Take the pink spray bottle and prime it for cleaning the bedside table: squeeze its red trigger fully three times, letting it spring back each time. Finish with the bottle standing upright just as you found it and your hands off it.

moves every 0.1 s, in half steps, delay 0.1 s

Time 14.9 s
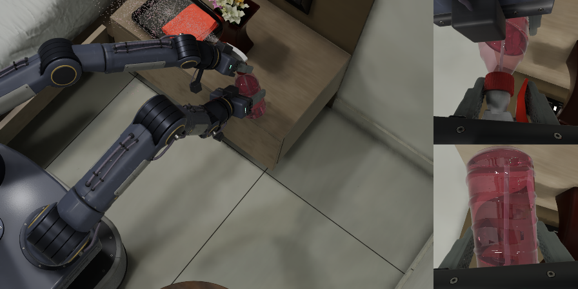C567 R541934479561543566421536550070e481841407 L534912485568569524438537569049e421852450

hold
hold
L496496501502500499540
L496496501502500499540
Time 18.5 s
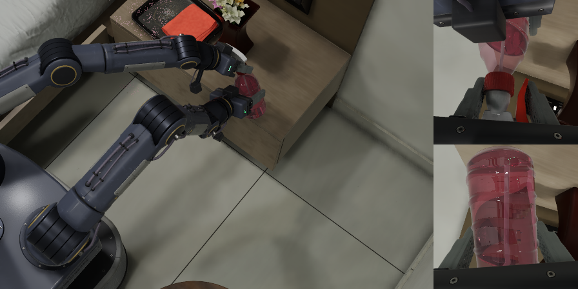C567 R541934479561543566421535550070e481841407 L534912485568569524438536569049e421852450

L496496501500500500540
L496496501500500500540
L496496501500500500540
L497494497500500500538
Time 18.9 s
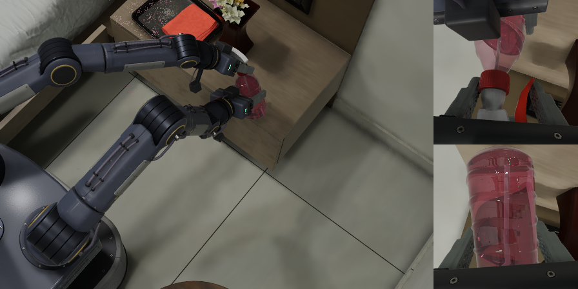C567 R541934478561543566421535550070e481841407 L534912486568569525438536569076e420852451

hold
hold
hold
hold
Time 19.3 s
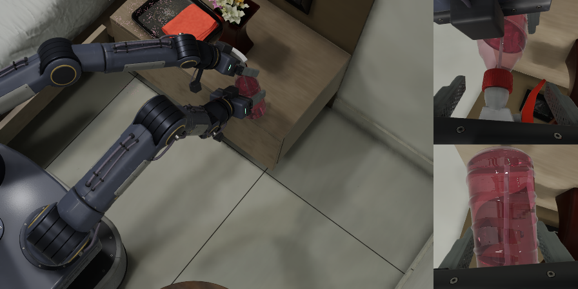C567 R541934479561543566421535550070e481841407 L534912485568570525438536569100e420852450

hold
hold
L475472492
R503498503501500502500 L452448483
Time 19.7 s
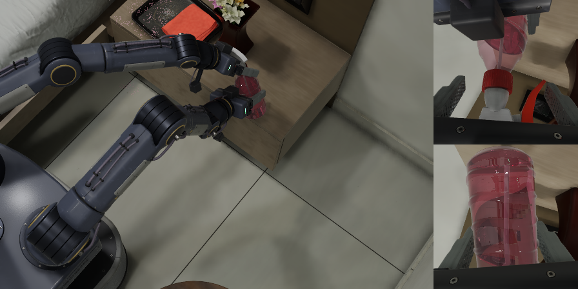C567 R541934479561543566421535550070e481841407 L532911485567570524438536569100e419848451

R519510526509496511500 L437430477
R538524552517490520500 L435438478
R551532562520488525500 L444444479
R550526557520488525500 L453456481
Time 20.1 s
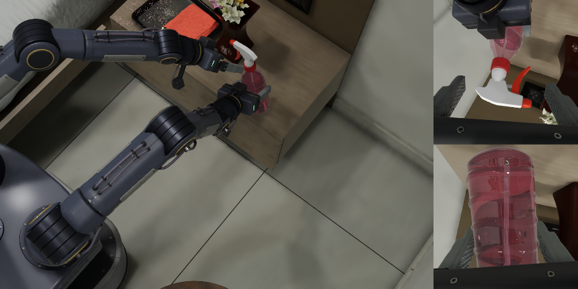C567 R548939488552544573415521548070e490853402 L520898481568569525438536569100e409827448

R538516536514492517500 L471474487
R523504515509496508500 L485488494
R509498508505498503500 L493496498
R506500508504498505500 L496494498
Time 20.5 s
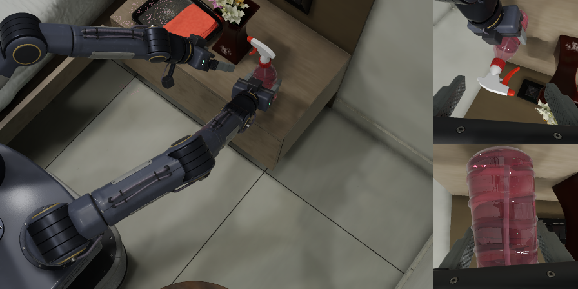C567 R554942493545542579412510546070e498866395 L516894479568569525438536569100e406822447

R505500509504498505500 L496496498
R506502508504498505500 L496496498
R503500510504496505500 L496496498
R502500512504496505500 L495494497
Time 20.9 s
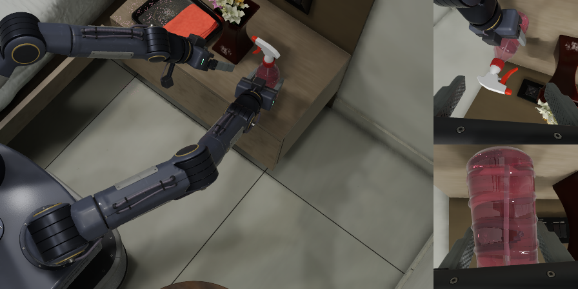C567 R555943495542542580410505544070e500874391 L516894479568570525438536569100e406822447

R509498508504500502500
R504498515504500502500e503572479 L494494499
R500498518504498502500 L494496499
R509500505504498505500 L496496498
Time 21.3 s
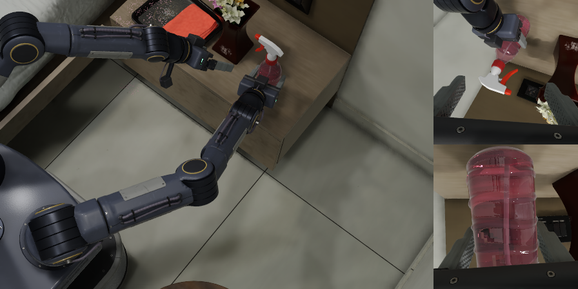C567 R557944499540542582410502543070e501888386 L515893478568570524438536569100e405821447

R515504493505500503500 L496496498
R508514491
R497510500
R496502501
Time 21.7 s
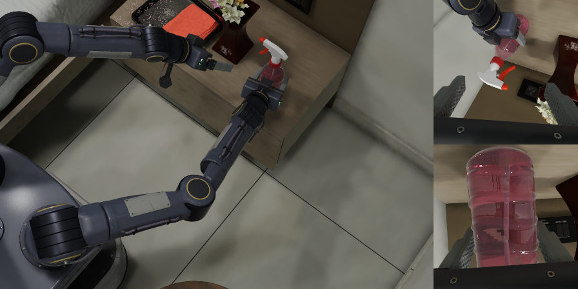C567 R559946497540540583410500543070e498900384 L515893478568570525438536569100e405821447

hold
hold
R497496500500500500500
hold
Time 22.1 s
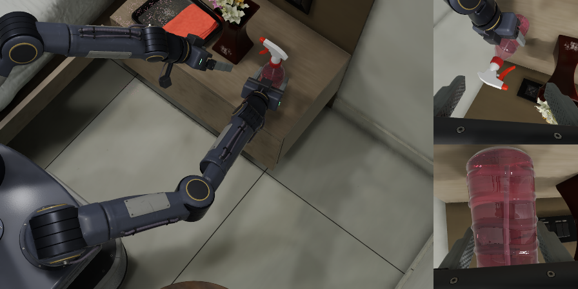C567 R559946498540540583410500543070e498901384 L515893478568570524438536569100e405821447

hold
hold
hold
hold
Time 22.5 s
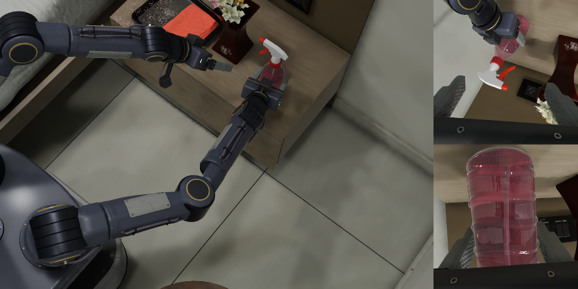C567 R559946498540540583410500543070e498900384 L515893478568570525438536569100e405821447

hold
hold
hold
R497496500500500500531
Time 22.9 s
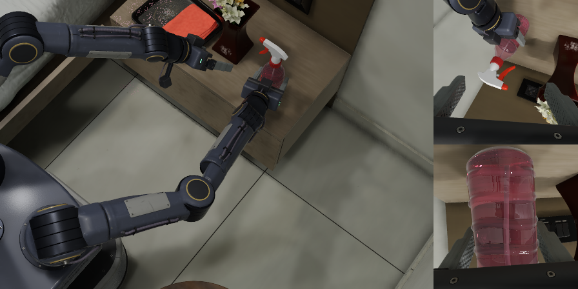C567 R559946498540540583410500543070e498900384 L515893478568570525438536569100e405821447

hold
hold
hold
hold
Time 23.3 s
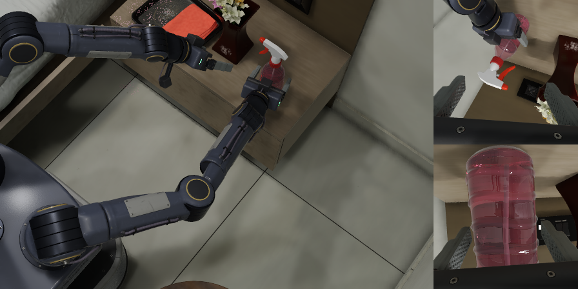C567 R559946498540540583410500543101e498900384 L515893478568570525438536569100e405821447

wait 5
R497498497
hold
R497498497
hold
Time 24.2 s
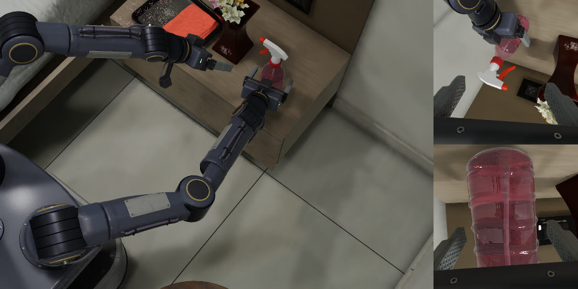C567 R559947497539540583410500543101e499900383 L515893478568570524438536569100e405821447

hold
R492490491
R483484483
R481484474
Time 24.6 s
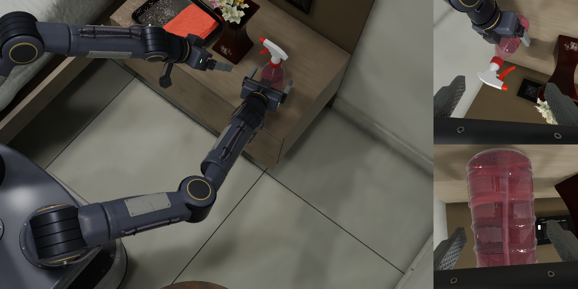C567 R558945496540540583410500543101e501894381 L515893478568570525438536569100e405821447

R481488474e517408504
R477482462498498501500e511398501
R466468437e510382484 Le503504503
R462458412e509378464
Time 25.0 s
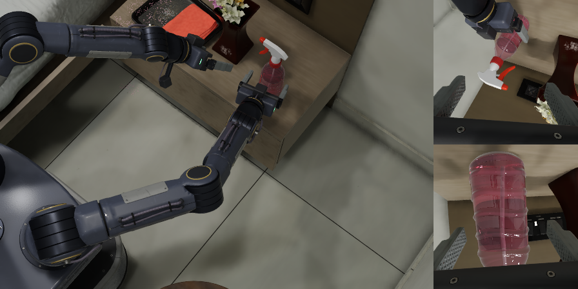C567 R553941488539540583409500542101e504872381 L515893478567570524438536569100e405821447

R462460412499502498500e504400455
R468470436
R480482467
hold
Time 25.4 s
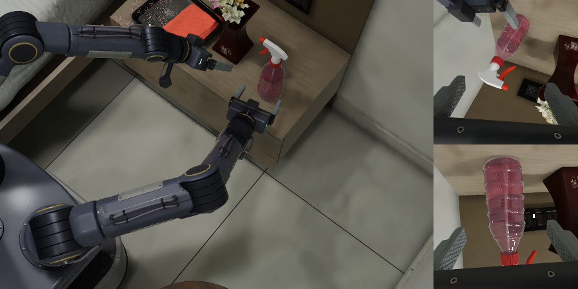C567 R547935474540540582410500544101e505856373 L515893478568570525438536569100e405821447

hold
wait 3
R497498503
hold
hold
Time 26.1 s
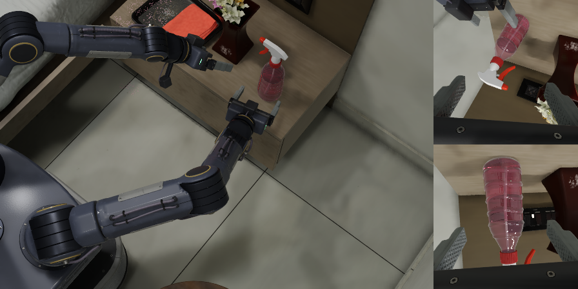C567 R547936474540540583410500543101e505856373 L515893478568570525438536569100e405821447

hold
hold
hold
hold
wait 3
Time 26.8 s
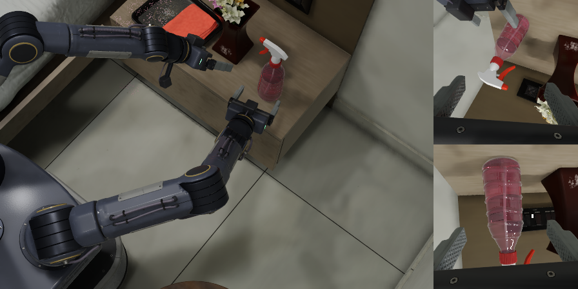C567 R547936474540540583410500543101e505856373 L515893478568570525438536569100e405821447

hold
hold
hold
hold
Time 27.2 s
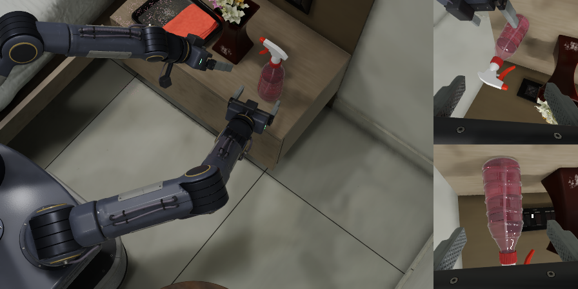C567 R547936474540540583410500543101e505856373 L515893478568570525438536569100e405821447

hold
hold
hold
hold
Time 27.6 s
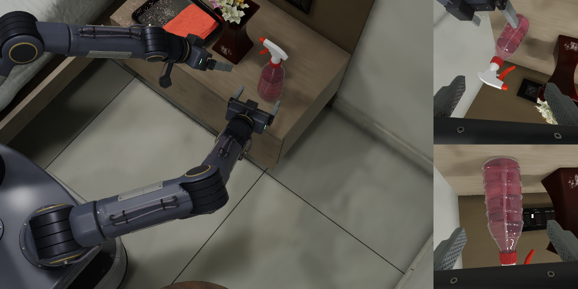C567 R547936474540540583410500543101e505856373 L515893478568570525438536569100e405821447

done
